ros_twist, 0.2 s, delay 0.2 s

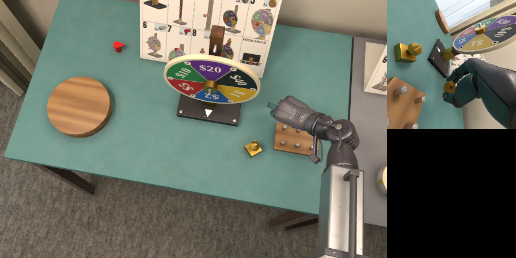R 796 -102 90, 50 -1 -87, 43 87 24, 25, tips 15 26 122, 23 65 123, 6 67 123, -8 29 64, -17 31 57. Base. Camera 422 194 1131, 32 -3 -95, -11 -99 0

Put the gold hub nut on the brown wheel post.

twist: {linear: {x: -0.044, y: 0.147, z: 0.058}, angular: {x: -0.12, y: -0.74, z: -0.01}}
gripper: {position: 0.010}
thumb: {thumb_x: 0.000, thumb_y: 0.000, thumb_z: 0.000}
index: {index_x: 0.000, index_y: 0.000, index_z: 0.000}
middle: {middle_x: 0.000, middle_y: 0.000, middle_z: 0.000}
ring: {ring_x: 0.000, ring_y: 0.000, ring_z: 0.000}
little: {little_x: 0.000, little_y: 0.000, little_z: 0.000}
cmd_vel: {linear: {x: 0.000, y: 0.000}, angular: {z: 0.00}}
